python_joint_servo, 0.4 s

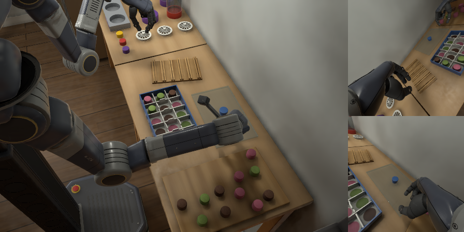R joints -3 27 7 72 31 -74 -27, 558 -101 82, -14 30 -94, 90 44 1, 18, tips 15 24 125, 15 70 126, 6 43 74, -10 40 66, -21 39 60. L joints 19 19 22 117 27 -112 -45, 399 325 211, 0 0 -100, -94 33 0, 13, tips 15 -33 124, 24 -61 126, 6 -61 126, -10 -40 66, -22 -39 59. Torso joints 726. Base. Camera 249 -578 852, 18 59 -79, 96 -29 0
right.servo_j([-0.045, 0.464, 0.128, 1.257, 0.534, -1.294, -0.467])
right.gripper.move(0.018)
right.move_thumb(0.015, 0.024, 0.125)
right.move_index(0.015, 0.070, 0.126)
right.move_middle(0.006, 0.043, 0.074)
right.move_ring(-0.010, 0.040, 0.066)
right.move_little(-0.021, 0.039, 0.060)
left.servo_j([0.327, 0.331, 0.382, 2.039, 0.466, -1.960, -0.785])
left.gripper.move(0.013)
left.move_thumb(0.015, -0.033, 0.124)
left.move_index(0.024, -0.061, 0.126)
left.move_middle(0.006, -0.061, 0.126)
left.move_ring(-0.010, -0.040, 0.066)
left.move_little(-0.022, -0.039, 0.059)
torso.move(0.726)
base.move(0.000, 0.000, 0.000)

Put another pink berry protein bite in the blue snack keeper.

right.servo_j([0.097, 0.669, 0.172, 0.929, 0.515, -1.210, -0.576])
right.move_thumb(0.015, 0.023, 0.125)
right.move_middle(0.006, 0.043, 0.073)
right.move_ring(-0.010, 0.040, 0.065)
left.servo_j([0.327, 0.331, 0.382, 2.040, 0.467, -1.961, -0.786])
left.move_index(0.024, -0.060, 0.126)
left.move_middle(0.006, -0.061, 0.125)
